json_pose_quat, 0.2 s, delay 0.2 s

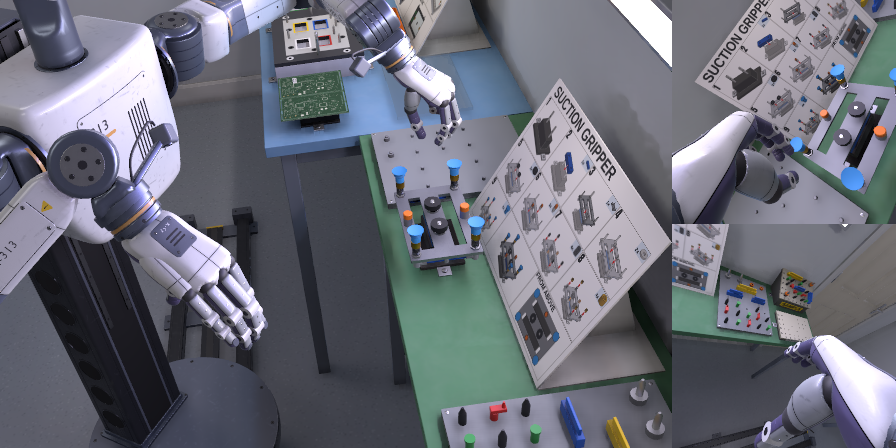R 478 -262 1129, 0 0 -100, 100 0 0, 96, tips 15 -12 123, 21 106 124, 4 106 125, -13 107 122, -28 104 102. L 500 348 987, 0 1 -100, -100 -3 0, 19, tips 15 -30 124, 23 -65 125, 6 -65 125, -10 -40 65, -21 -39 59. Base. Camera 934 -709 1754, -40 65 -64, 89 45 -10
{"right": {"position": [0.478, -0.262, 1.129], "rotation": [0.000, -0.707, -0.707, 0.000], "gripper": 0.096, "thumb": [0.015, -0.012, 0.123], "index": [0.021, 0.106, 0.124], "middle": [0.004, 0.106, 0.125], "ring": [-0.013, 0.107, 0.122], "little": [-0.028, 0.104, 0.102]}, "left": {"position": [0.500, 0.348, 0.987], "rotation": [0.003, -0.716, 0.698, 0.004], "gripper": 0.019, "thumb": [0.015, -0.030, 0.124], "index": [0.023, -0.065, 0.125], "middle": [0.006, -0.065, 0.125], "ring": [-0.010, -0.040, 0.065], "little": [-0.021, -0.039, 0.059]}, "base": [0.000, 0.000, 0.000]}

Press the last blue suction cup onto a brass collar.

{"left": {"position": [0.454, 0.351, 1.010], "rotation": [0.000, -0.595, 0.804, 0.003], "gripper": 0.053, "thumb": [0.015, -0.013, 0.124], "index": [0.023, -0.080, 0.126], "middle": [0.006, -0.081, 0.125], "ring": [-0.010, -0.040, 0.066]}}
